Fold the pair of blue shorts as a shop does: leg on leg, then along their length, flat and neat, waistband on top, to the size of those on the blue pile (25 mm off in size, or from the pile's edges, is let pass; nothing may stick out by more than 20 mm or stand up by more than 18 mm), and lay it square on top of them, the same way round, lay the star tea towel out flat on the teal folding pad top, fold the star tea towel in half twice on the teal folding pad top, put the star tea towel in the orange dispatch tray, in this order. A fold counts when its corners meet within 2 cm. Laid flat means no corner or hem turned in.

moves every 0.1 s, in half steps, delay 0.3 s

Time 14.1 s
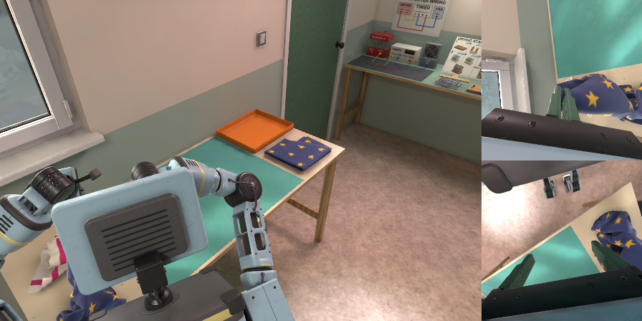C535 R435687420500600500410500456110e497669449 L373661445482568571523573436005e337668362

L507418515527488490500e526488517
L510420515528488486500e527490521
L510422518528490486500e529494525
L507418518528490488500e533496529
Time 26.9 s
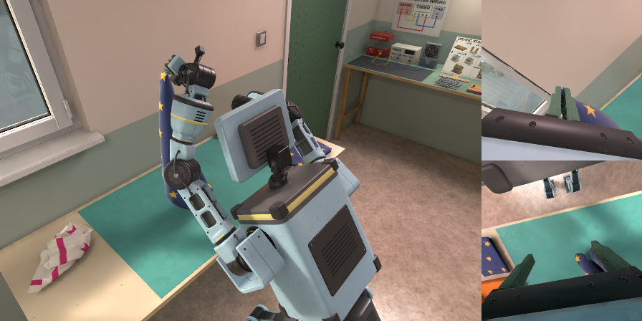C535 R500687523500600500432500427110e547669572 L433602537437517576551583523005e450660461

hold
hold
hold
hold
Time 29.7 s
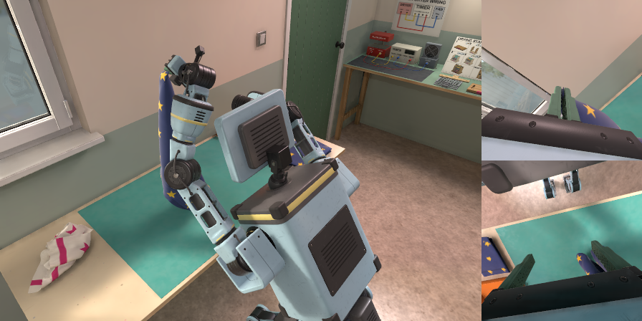C535 R500687523500600500432500427110e547669572 L433602537437517576551583523005e450660461

hold
hold
hold
hold
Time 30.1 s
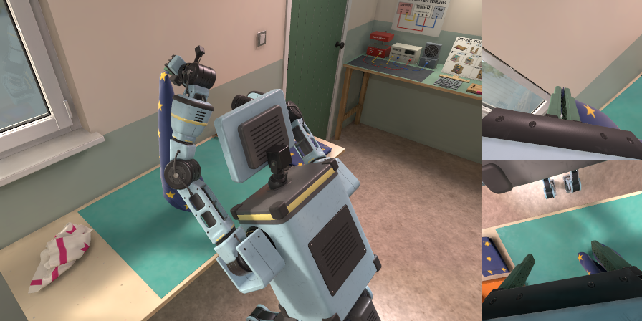C535 R500687523500600500432500427110e547669572 L433602537437517576551583523005e450660461

hold
hold
hold
hold
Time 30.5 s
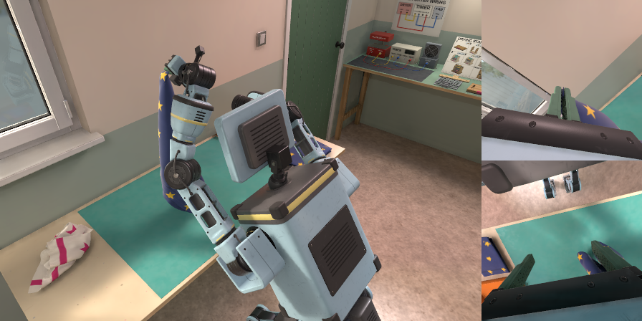C535 R500687523500600500432500427110e547669572 L433602537437517576551583523005e450660461

hold
hold
hold
hold
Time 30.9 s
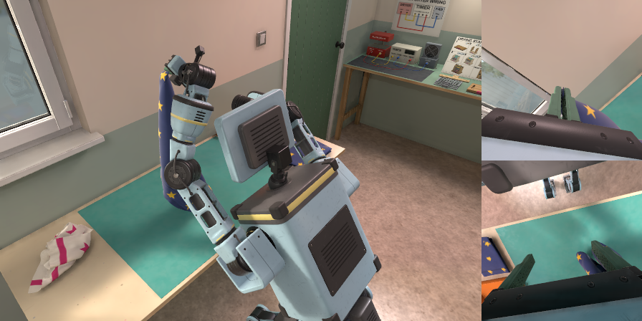C535 R500687523500600500432500427110e547669572 L433602537437517576551583523005e450660461

hold
hold
hold
hold
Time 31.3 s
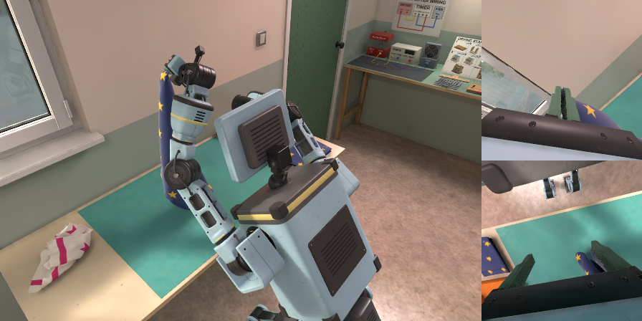C535 R500687523500600500432500427110e547669572 L433602537437517576551583523005e450660461

hold
R503502506497504500500 L500498497500502500500
R504506513494508503500 L500498494500506500500e494508503
R507508521489514506500 L497498492500512500500
R509508528483520506500 L497500492500514500500e484516502
R512508534483522506500 L497500486501516501500
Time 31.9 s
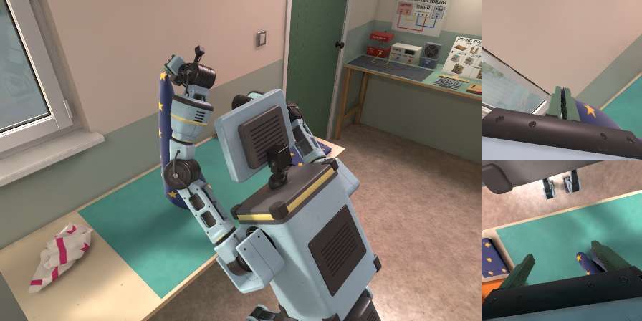C535 R500688524500600499431499428110e548669573 L433602536438517577551583522005e450660461

R513508532483522506500 L498498484501516501500
R512508531483524506500 L496496484500516500500
R510508532482524507500 L498496487500516500500
R509508534482522507500 L497498489500518500500
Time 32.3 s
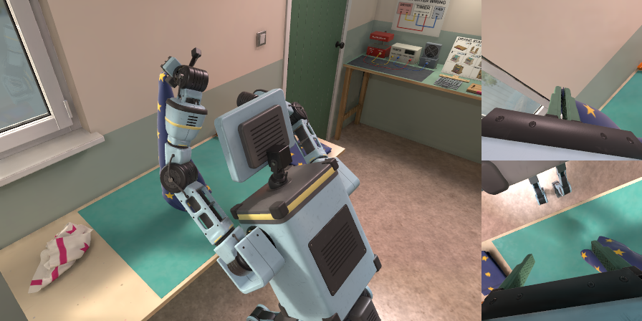C535 R502690531494599488421488439110e555674579 L432602534447517583553583517005e447663461

R509510534483522506500 L499498490500518500500
R510508532485522507500 L497498489500516500500
R512508531485522507500 L497498486500516500500
R512508531483522506500 L498498484501518501500
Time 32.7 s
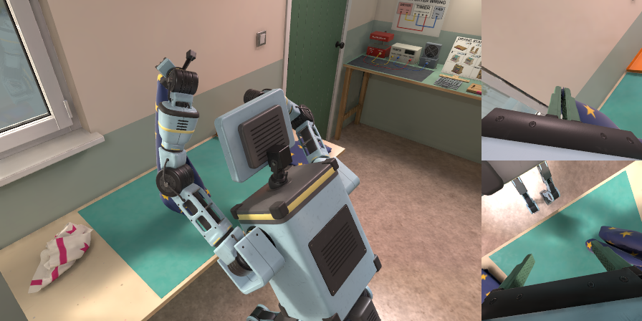C535 R504691538486596476413477456110e564680586 L432601531458517589555583510005e443665459

R509508531483522506500 L500498483501518501500
R509508534482522507500 L497500486500516500500
R510508535482522507500e554524508 L498500487500516500500
R510506535483524506500 L498500487500518500500
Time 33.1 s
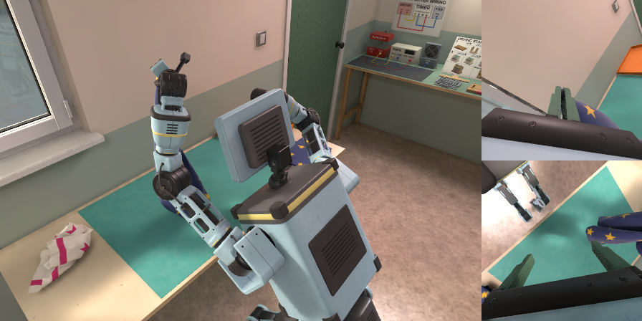C535 R507693544477592468409468474110e574686590 L431601528470517594555583503005e441666458

R512506534483524506500 L498496487500518500500
R507506530483522506500 L498496484500516500500
R500508525480520506500 L500498486500516500500
R490508521479518504500 L498500487500516500500
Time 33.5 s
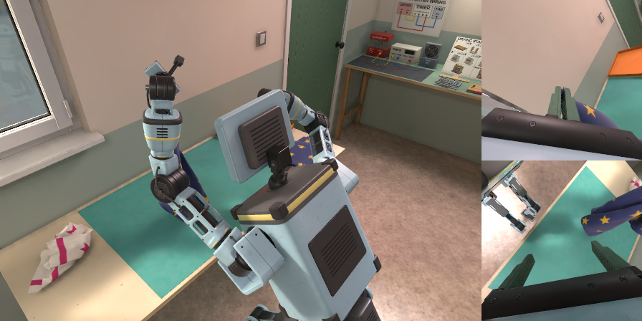C535 R508695552467586461408462495110e585692592 L431601525482517597555583496005e439668456

R482508519477516503500 L497500489500514500500
R479508516477516503500 L497500489501514501500
R479506513475516503500 L497498489501514501500
R480504511475516503500 L497498489500514500500
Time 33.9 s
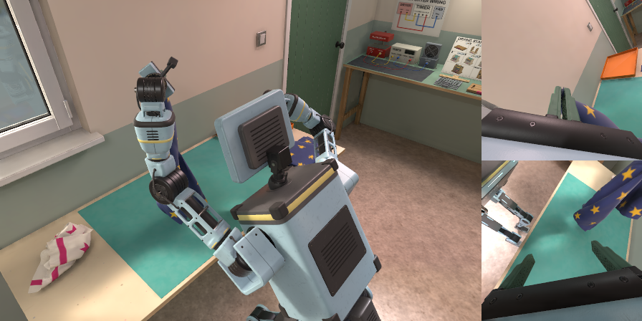C535 R508696557458578454410459514110e593697593 L430601523493517598555583489005e439668455

R480504514476516504500 L500498489500514500500
R482506516476516504500 L498500487500514500500e494496489
R480506514476514502500 L498500487500514500500
R479506516476516502500 L497500486500514500500
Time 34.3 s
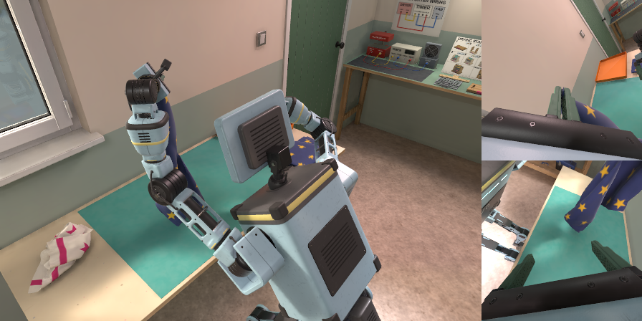C535 R503698560450568446413462532110e595702594 L430601520503517599553583484005e438667454

R480506514475516503500 L498500487500514500500
R482504516476516504500 L500498489500514500500
R482502516477516503500 L500498489500514500500
R480502514476516502500 L498498487501514501500
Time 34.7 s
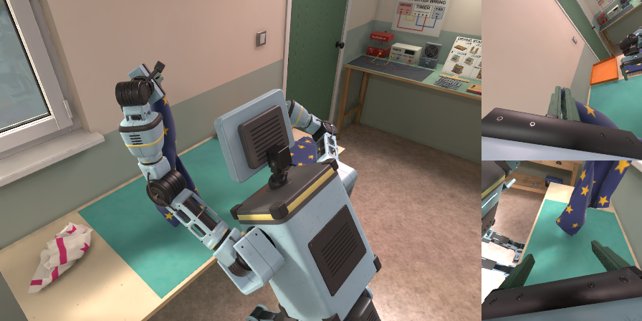C535 R499699563443557441419468548110e597706594 L429601517514517598552583479005e437667452

R477502514475516503500 L497500486501514501500
R478504517476516504500 L500500486500516500500
R479504519476516504500 L500500486500514500500
R480504517476516504500 L498498487500514500500
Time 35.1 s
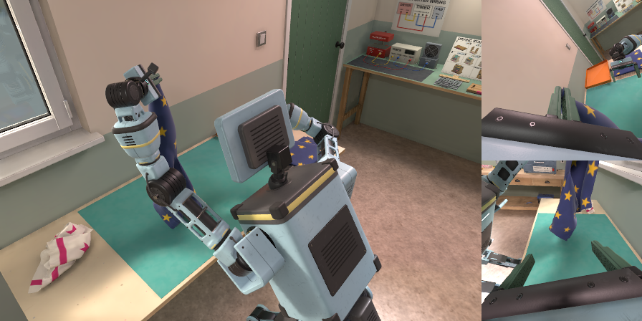C535 R494699566435545439426477563110e599709594 L429601515524517596549583474005e438665451

R480504517476516502500e510508499 L496498487500514500500
R482502519476516502500 L496500487500514500500
R485502519477514503500 L496500487500512500500
R489504514483512503500 L499498490500510500500
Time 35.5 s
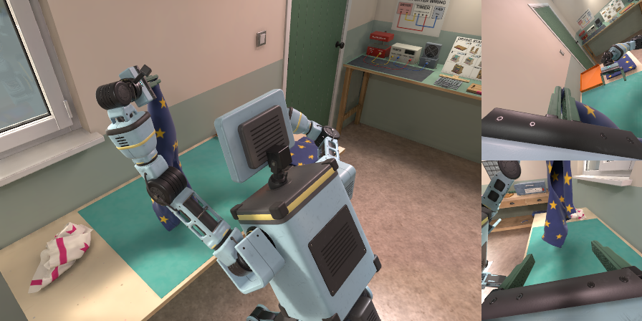C535 R490700570426532440434488574110e600713594 L429601512534517592546583468005e439663449

R493502510487508502500 L500498494500508500500
R496500504493504501500 L501498496
R499500501
hold
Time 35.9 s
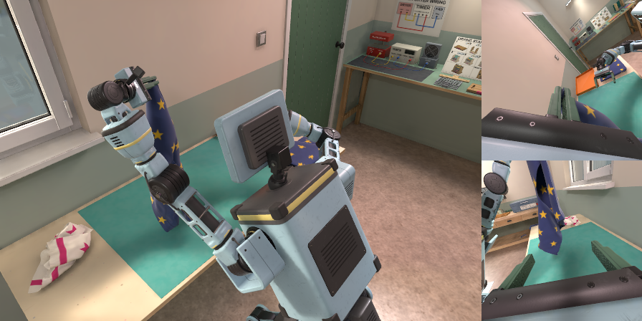C535 R487701574420522444442498581110e602715593 L428601510542517589543583464005e442658446

hold
hold
hold
hold
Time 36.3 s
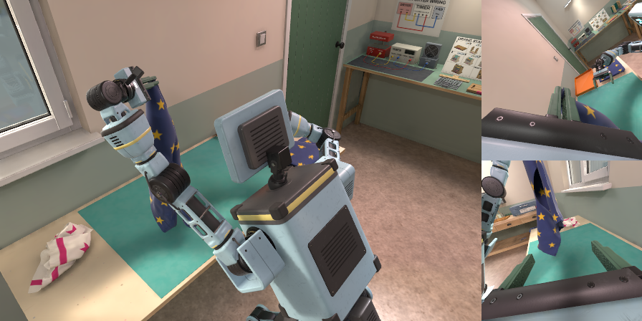C535 R486701574420521444443500582110e602715593 L428601509543517589543583464005e443657445

hold
hold
hold
hold
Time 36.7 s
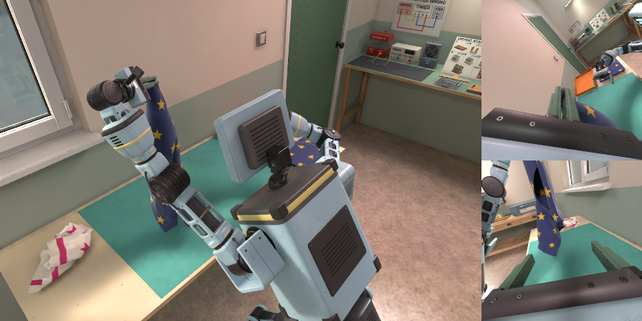C535 R486701574420521444443500582110e602715593 L428601509543517589543583464005e443657445

hold
hold
hold
hold
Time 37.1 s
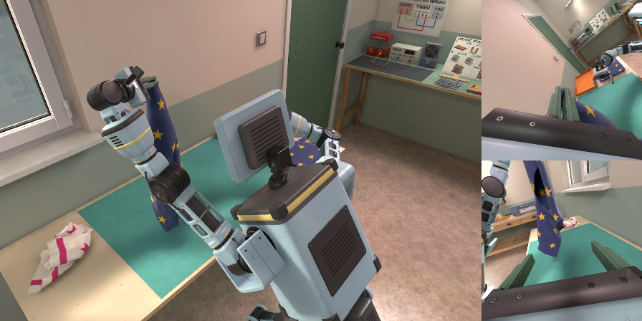C535 R486701574420521444443500582110e602715593 L428601509543517589543583464005e443657445

hold
hold
hold
hold
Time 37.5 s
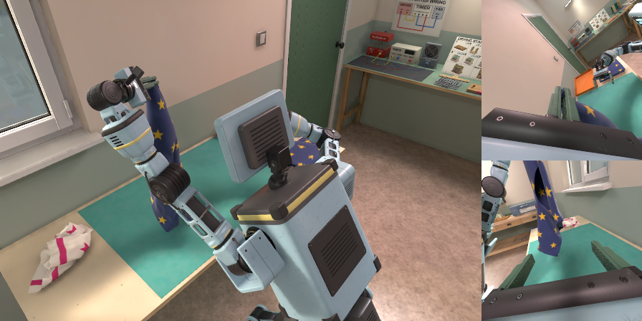C535 R486701574420521444443500582110e602715593 L428601509543517589543583464005e443657445

hold
hold
hold
hold
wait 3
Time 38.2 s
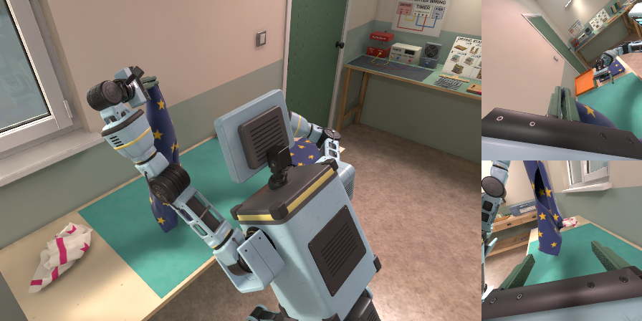C535 R486701574420521444443500582110e602715593 L428601509543517589543583464005e443657445

hold
hold
hold
hold
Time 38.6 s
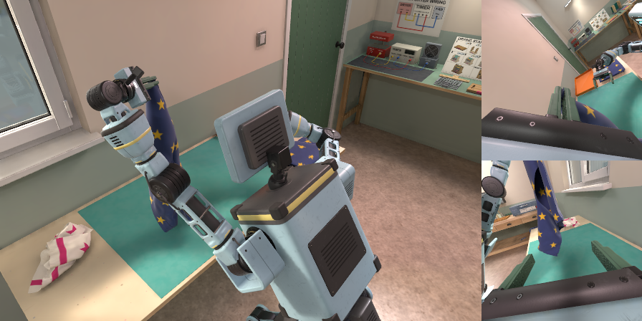C535 R486701574420521444443500582110e602715593 L428601509543517589543583464005e443657445

hold
hold
hold
hold
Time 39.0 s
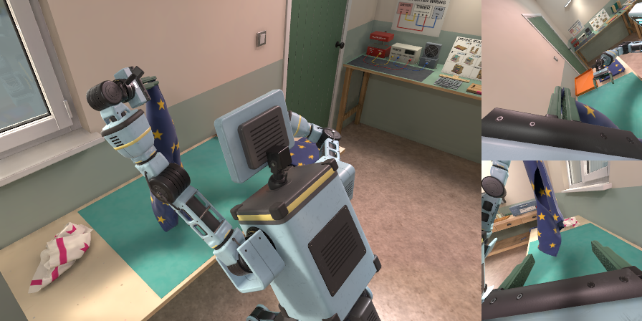C535 R486701574420521444443500582110e602715593 L428601509543517589543583464005e443657445

hold
R499500499
R489502494499498501500
R474504486497494503494
R459510473496490504500
R447512465494488506495
R439512460493488507500
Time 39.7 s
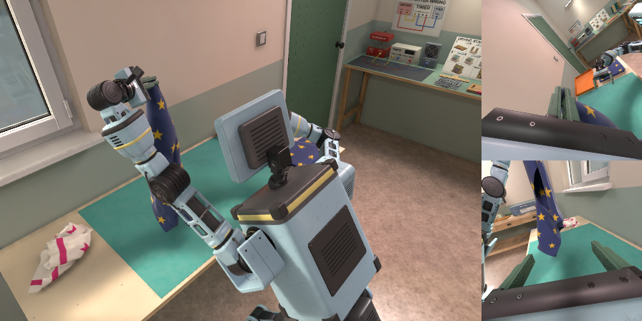C535 R485701574420520444442500582110e601715593 L428601509543517589543583464005e443657445

R435510458493488507496
R435512461493486507500e425516499
R436512462493486507495
R436512465494488506500
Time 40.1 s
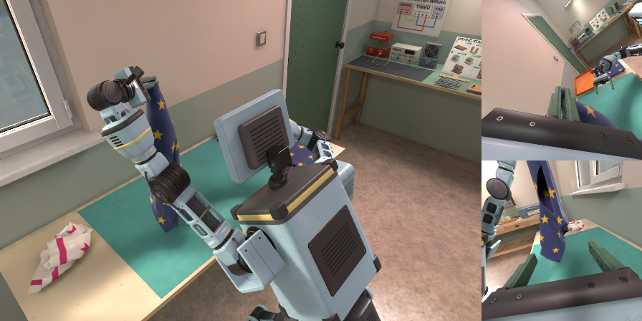C535 R475703567424515436436501577099e589719595 L428601509543517589543583464005e443657445

R436512465494488506496
R433510465493486507500
R430512462493486507496
R430512462493488507500
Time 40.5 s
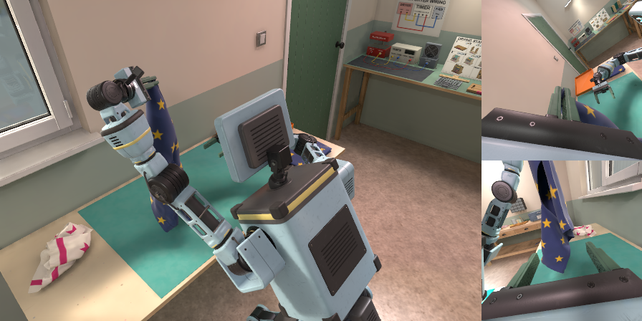C535 R461706558431508428428501570090e573723594 L428601510543517589543583464005e441658446

R436510465493488507500
R452510472494490506500
R469506480497494503500
R484502490499498501500
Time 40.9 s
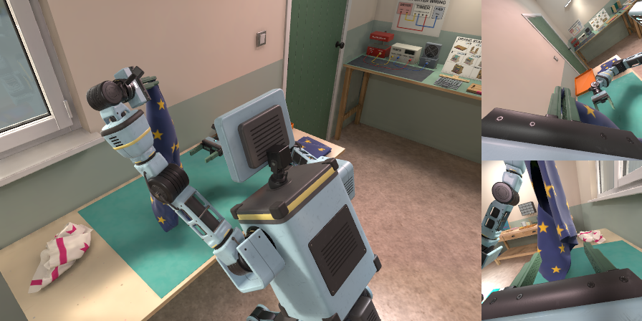C535 R446708550438501421421500562082e554728588 L428601509543517589543583464005e441658446

R497500497500500500503
R500500500
R501500501500500500495
R500500500
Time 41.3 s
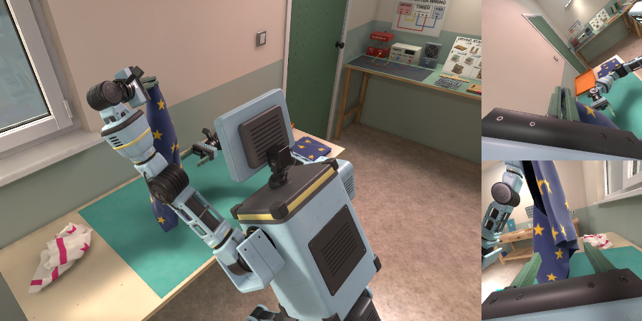C535 R438710546443497418418500557082e545730583 L428601509543517589543583464005e441658446

hold
hold
hold
hold
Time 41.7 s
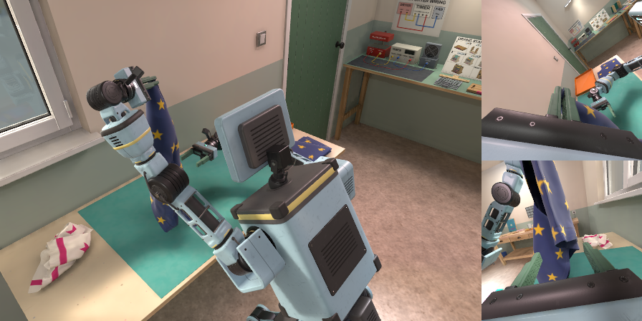C535 R439710546443497418418500557080e545730583 L428601509543517589543583464005e441658446

hold
hold
hold
hold
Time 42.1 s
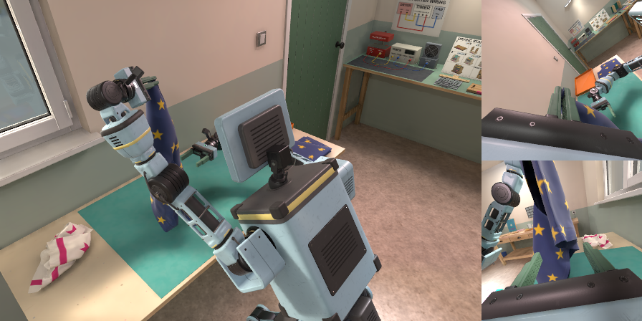C535 R439710546443497418418500557080e544730583 L428601509543517589543583464005e441658446

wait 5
R497498497500496500500
R493496493500490500505
R484492487500482500500
R480488483500474500503
R476486482500470500500
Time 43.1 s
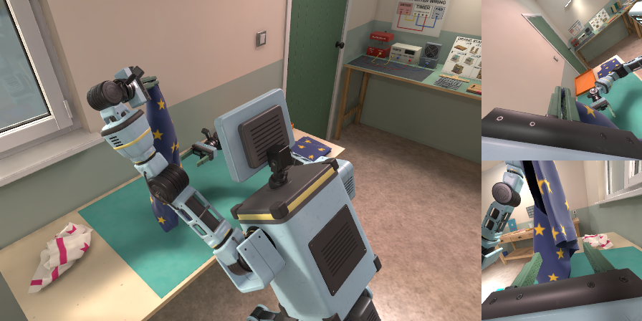C535 R438710545445497417417500555080e544730583 L428601510543517589543583464005e441658446

R477488483500472500500
R480490483500478500500
R484492485500482500500
R486494480500486500500
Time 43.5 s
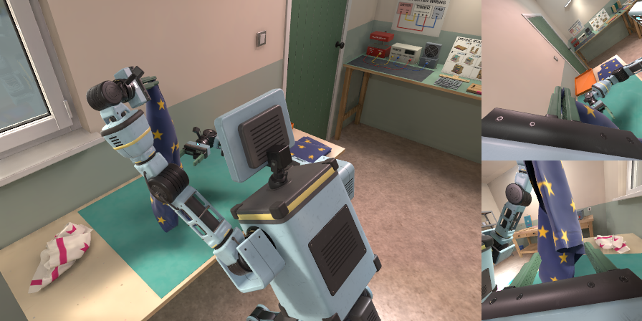C535 R434707542461497408408500539084e531724575 L428601509543517589543583464005e441658446

R486498469500492500504
R485498458
R488500455
R490500456500502500497
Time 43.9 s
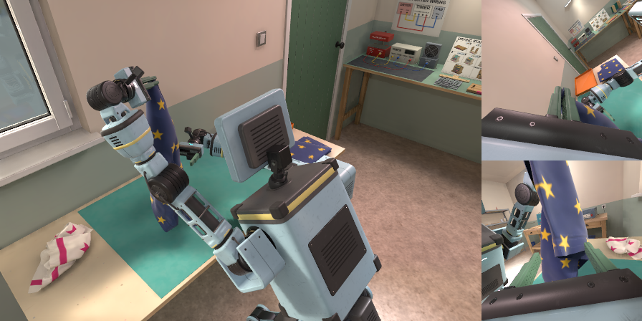C535 R430706538473496404404500527084e516715561 L428601509543517589543583464005e441658446

R493500468
R496500479500500500500
hold
hold
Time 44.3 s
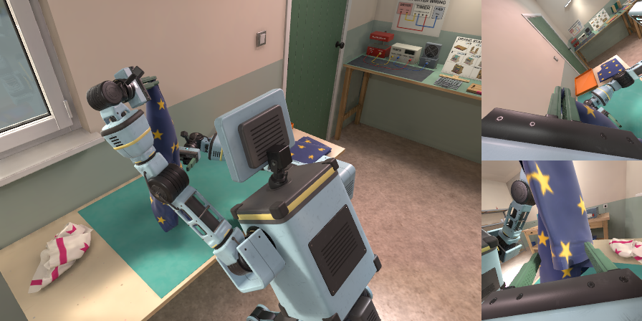C535 R428706528473497404404500527085e516718560 L428601509543517589543583464005e441658446

hold
hold
hold
hold
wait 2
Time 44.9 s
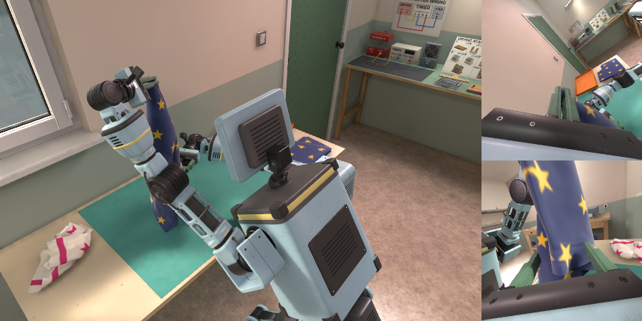C535 R428706527474497404404500526085e516718560 L428601509543517589543583464005e441658446

R500500500500500500486
hold
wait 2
R501500499500500500486
hold
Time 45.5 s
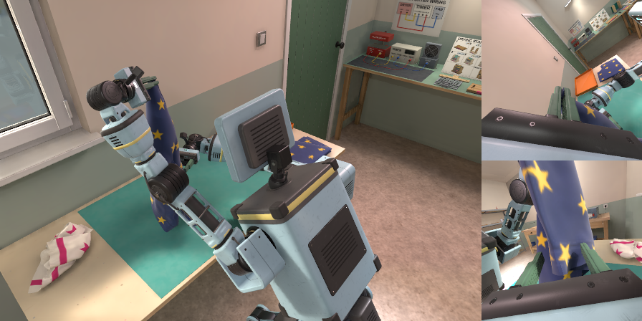C535 R428706527474497404404500527071e516718560 L428601509543517589543583464005e441658446

R500500500
hold
R500500500500500500486
R500500500
R500500500500500500497
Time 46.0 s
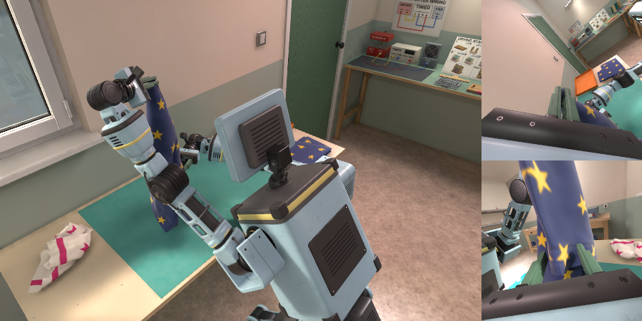C535 R428706527473497404404500527057e516719561 L428601509543517589543583464005e441658446

R500500500500500500490
hold
R500498500500500500510
hold
